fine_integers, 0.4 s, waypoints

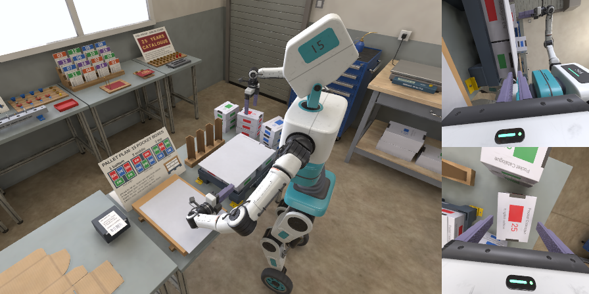R 514 -432 207, 0 0 -100, -3 -100 0, 123. L 316 229 143, -20 -98 -4, -1 -4 100, 14. Base. Camera -64 998 1122, 38 -67 -64, -87 -50 0
51357,-43190,20699,31394,-539,14,12269,31554,22916,14312,16044,-1577,-1534,1383,0,0,0

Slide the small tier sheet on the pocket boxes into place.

51375,-43217,20664,31398,-539,9,12269,38724,22327,14626,18005,-1801,-1423,1383,0,0,4
